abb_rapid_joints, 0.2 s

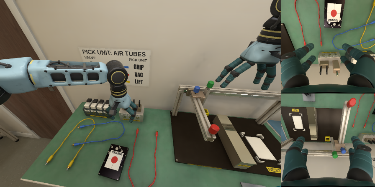R joints 129 50 -104 77 -69 110 119, 495 -317 407, 0 0 -100, 0 100 0, 112, tips 19 -66 131, 19 66 131, -19 66 131, -19 -66 131. L joints 117 35 -112 105 110 -79 -32, 454 116 226, 0 0 -100, 9 100 0, 67, tips 19 42 127, 19 -42 128, -19 -42 128, -19 42 128. Torso joints 767. Base. Camera 143 6 618, 77 7 -63, 9 -100 0
T_ROB_R: MoveAbsJ [128.9,49.5,-104.5,77.5,-68.8,110.4,118.6], vmax, fine, tool0;
T_ROB_R: g_MoveTo 111.7;
T_ROB_R: Set_thumb [18.6,-65.9,131.1];
T_ROB_R: Set_index [18.6,65.7,131.2];
T_ROB_R: Set_middle [-18.6,65.7,131.2];
T_ROB_R: Set_ring [-18.6,-65.7,131.2];
T_ROB_L: MoveAbsJ [117.2,35.5,-112.3,104.6,109.7,-79.3,-32.1], vmax, fine, tool0;
T_ROB_L: g_MoveTo 67.1;
T_ROB_L: Set_thumb [18.6,41.6,127.1];
T_ROB_L: Set_index [18.6,-41.7,127.5];
T_ROB_L: Set_middle [-18.6,-41.7,127.5];
T_ROB_L: Set_ring [-18.6,42.0,127.6];
Set_torso [766.6];
Set_base [0.0,0.0,0.0];

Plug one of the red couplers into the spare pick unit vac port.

T_ROB_R: MoveAbsJ [129.1,49.7,-104.4,77.9,-68.7,110.5,118.9], vmax, fine, tool0;
T_ROB_R: Set_thumb [18.6,-65.8,131.2];
T_ROB_L: MoveAbsJ [117.3,35.6,-112.2,104.9,109.8,-79.4,-31.9], vmax, fine, tool0;
T_ROB_L: g_MoveTo 67.7;
T_ROB_L: Set_thumb [18.6,42.0,126.8];
T_ROB_L: Set_index [18.6,-42.5,127.2];
T_ROB_L: Set_middle [-18.6,-42.5,127.2];
T_ROB_L: Set_ring [-18.6,41.6,127.2];
Set_base [27.3,-10.4,0.0];
